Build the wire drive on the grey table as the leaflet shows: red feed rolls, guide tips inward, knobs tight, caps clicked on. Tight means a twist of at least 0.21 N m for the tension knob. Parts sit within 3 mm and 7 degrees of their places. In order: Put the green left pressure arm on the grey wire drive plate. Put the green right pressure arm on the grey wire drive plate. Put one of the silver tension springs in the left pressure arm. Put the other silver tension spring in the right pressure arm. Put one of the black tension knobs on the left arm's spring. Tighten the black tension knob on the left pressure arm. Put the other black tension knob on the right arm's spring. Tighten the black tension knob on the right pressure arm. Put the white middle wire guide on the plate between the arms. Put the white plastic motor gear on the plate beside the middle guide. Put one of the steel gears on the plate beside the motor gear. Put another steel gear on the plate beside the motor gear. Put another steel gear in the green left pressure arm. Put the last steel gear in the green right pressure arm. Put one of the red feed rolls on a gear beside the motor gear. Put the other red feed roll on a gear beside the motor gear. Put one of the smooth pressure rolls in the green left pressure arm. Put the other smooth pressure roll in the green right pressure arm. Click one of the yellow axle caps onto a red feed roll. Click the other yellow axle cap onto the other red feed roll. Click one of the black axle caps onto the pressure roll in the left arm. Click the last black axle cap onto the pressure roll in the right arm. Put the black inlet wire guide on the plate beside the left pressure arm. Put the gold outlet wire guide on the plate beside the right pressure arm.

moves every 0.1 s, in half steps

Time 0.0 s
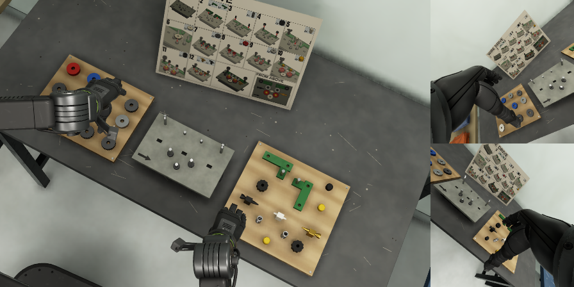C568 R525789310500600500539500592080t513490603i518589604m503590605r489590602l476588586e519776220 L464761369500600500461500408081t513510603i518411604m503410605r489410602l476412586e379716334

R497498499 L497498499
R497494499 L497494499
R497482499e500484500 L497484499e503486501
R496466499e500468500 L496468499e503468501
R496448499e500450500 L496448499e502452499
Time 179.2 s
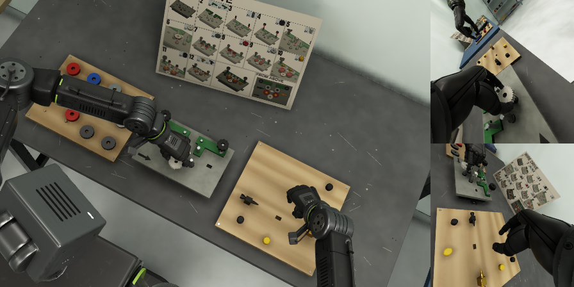C568 R573811330500600500470500595011t513523604i513556606m505536563r492534555l482533550e568748238 L500828363502600499408502539021t512483604i512438605m505462552r491465547l482465543e406769385

L497508499
hold
hold
hold
hold
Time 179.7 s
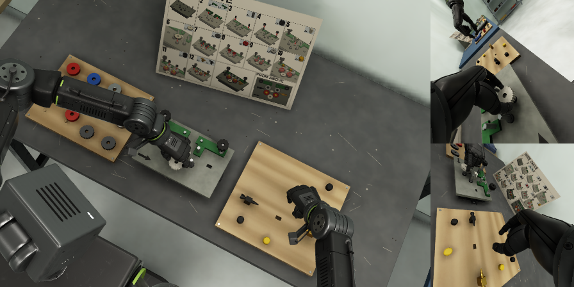C568 R573811330500600500470500595011t513523604i513556606m505536563r492534555l482533550e568748238 L500829363502600499408502539021t511483605i512438605m505462552r491464547l482465543e407769385

hold
L496498499t502486497
hold
hold
hold
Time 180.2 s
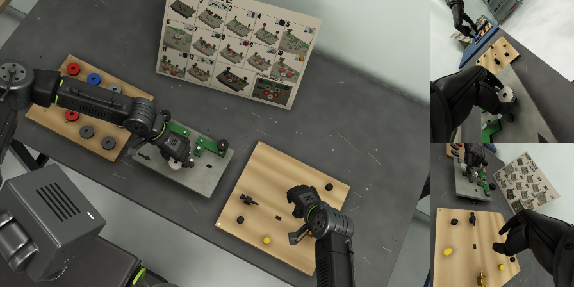C568 R573811330500600500470500595011t513523604i513556606m505536563r492534555l482533550e568748238 L500829363502600499408502539021t512483605i512438605m505462552r491464547l482465543e406769385

L496500499
L497502499
L497506499501500497500
L499510498
L497512499
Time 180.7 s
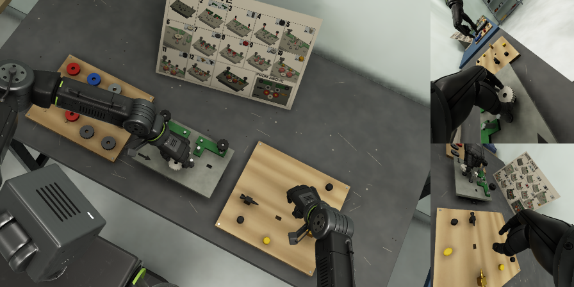C568 R573811330500600500470500595011t513523604i513556606m505536563r492534555l482533550e568748238 L500830363503600499408503539021t512483605i512438605m505462552r491464547l482465543e406770384

L497512499
L497512499
L497512499
L497514499
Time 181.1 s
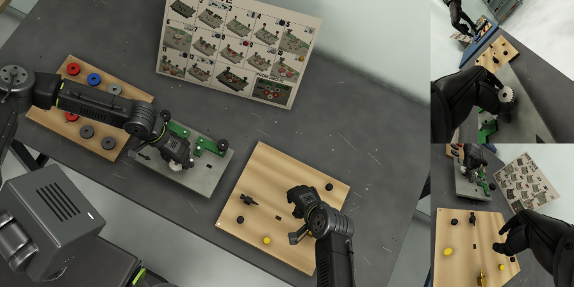C568 R573811330500600500470500595011t513523604i513556606m505536563r492534555l482533550e568748238 L500832363503600499408503539021t512483605i512438605m505462552r491464547l482465543e406771384

L496514499
L496512499
L496508499
hold
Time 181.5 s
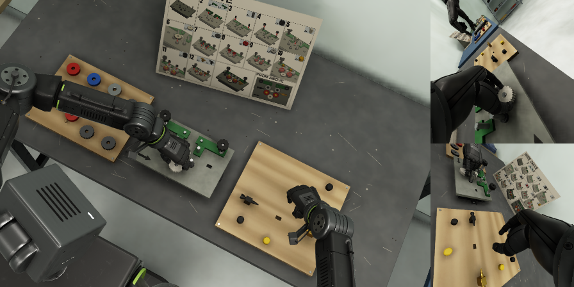C568 R573811330500600500470500595011t513523604i513556606m505536563r492534555l482533550e568748238 L500834363503600499408503539020t512483605i512438605m505462552r491464547l482465543e406772384

hold
Lt501491498i502511498
Lt500497500i500504500
Lt500501500i500499500
Lt500501500i500499500
Lt500502500i500499500
Lt500503500i500499500
Lt500504500i500497500
Li500497500
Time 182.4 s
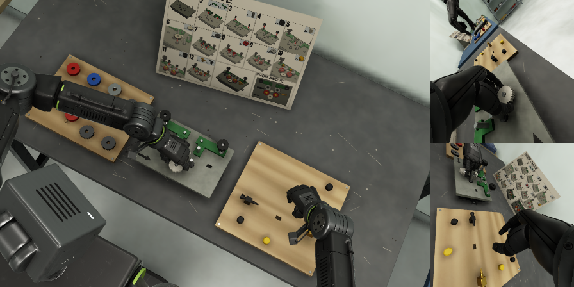C568 R573811330500600500470500595011t513523604i513556606m505536563r492534555l482533550e568748238 L500834363503600499408503539026t512486605i512434605m505462552r491464547l482465543e406772384

Lt500503500i500499500m500501502r500500501l500500501
Lm500501505r500501503
L497496499t501501500i501501500r500502506l500501504
L497480499t501500500m500500505r500500504l500501503
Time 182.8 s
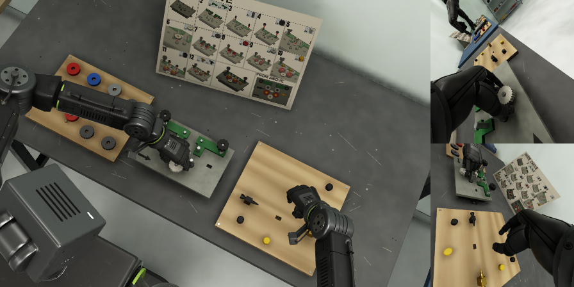C568 R573811330500600500470500595011t513523604i513556606m505536563r492534555l482533550e568748238 L500834363503600499408503539029t512489605i512433605m505463557r491466550l482466545e406772384

L490462503t501502500i501498500m500500505r500500502l501502503
L461452515500494500500t500502500r500500502l501501503
L423454529500488500500i500498500
L391466541500482500500m500500501r500500502
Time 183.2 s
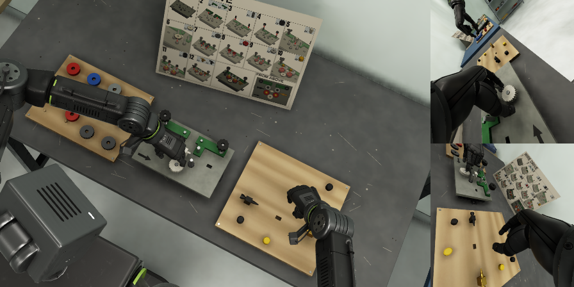C568 R573811330500600500470500595011t513523604i513556606m505536563r492534555l482533550e568748238 L495828365503600500407503536031t513490605i513431605m505463561r491466553l482467549e400769385

L374480546498480501500l500500501e374470492
L366492549498478501500r500500501
L366498549499478503500
L374508546499478503500r500501501
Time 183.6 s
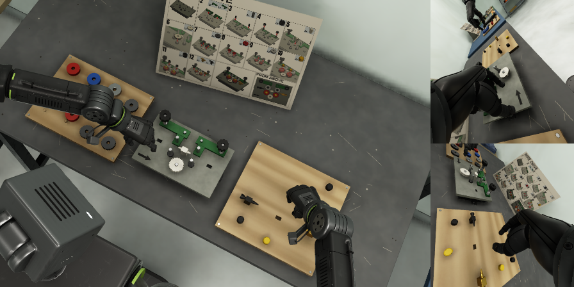C568 R573811330500600500470500595011t513523604i513556606m505536563r492534555l482533550e568748238 L475825373503600500403503525031t513491605i513431605m505463562r491466555l482467550e379764382

L384516543499480503500
L400526536500480500500
L415534531500480500500
L440540521500478500500
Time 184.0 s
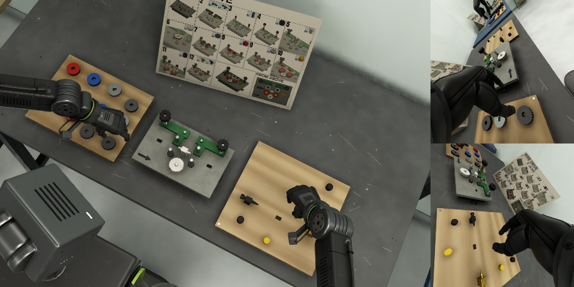C568 R573811330500600500470500595011t513523604i513556606m505536563r492534555l482533550e569748238 L457829380503600500401503513031t513491605i513431605m505463562r492466555l482467550e363763376

L459544515501480502500
L479540507501486502500
L488532502
L496520499500496500500
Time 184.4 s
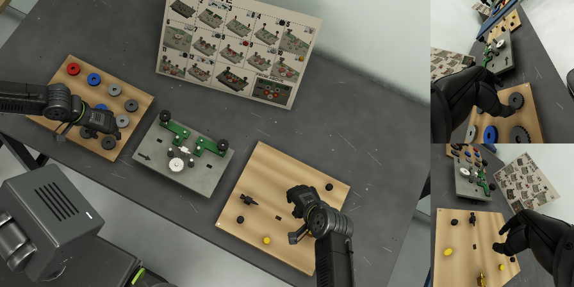C568 R573811330500600500470500595011t513523604i513556606m505536563r492534555l482533550e569748238 L452835382503600500400503505031t513491605i513431605m505463562r492466555l482467550e360764373

L497512499
L497506499
hold
hold
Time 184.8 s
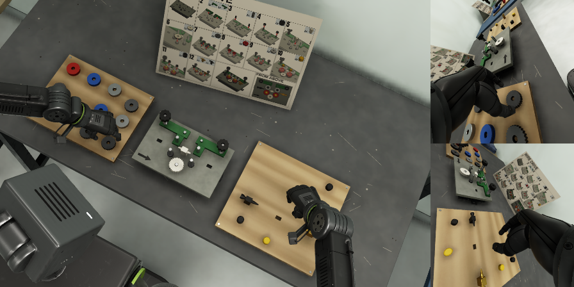C568 R573811330500600500470500595011t513523604i513556606m505536563r492534555l482533550e569748238 L452837382503600500400503503031t513491605i513431605m505463562r492466555l482467550e360765373

hold
L501510497
L501522497e513506507
L501534497
L499538498
